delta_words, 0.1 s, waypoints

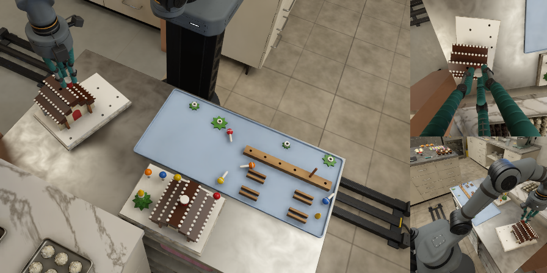R -338 802 668, -1 100 3, 100 1 10, 22. Base. Camera 1008, 7 85 52, 100 -8 0

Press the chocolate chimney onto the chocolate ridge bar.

R left 32 down 8 away 9 ccw 1 close 4 B500500500
